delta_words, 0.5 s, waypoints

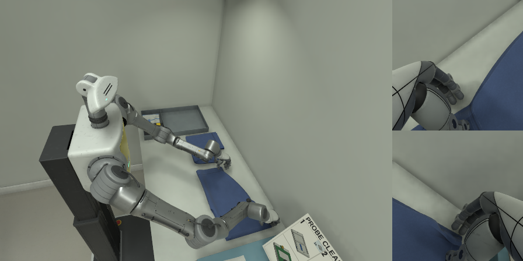R 465 1123 555, 5 100 1, 96 -5 29, 36, tips 14 25 134, 25 77 135, 7 77 135, -12 77 132. L 256 1126 936, -5 100 -2, -96 -5 -27, 36, tips 14 -25 134, 25 -77 136, 7 -77 135, -11 -77 131. Base. Camera 1159, 4 65 76, 100 -6 0

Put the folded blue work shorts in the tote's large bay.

R left 1 near 1 tipright 1 close 1t500500500i500500500m500499500r500499500 L up 1 tipaway 0 open 1t500501500m500500500r500501500 B500500500
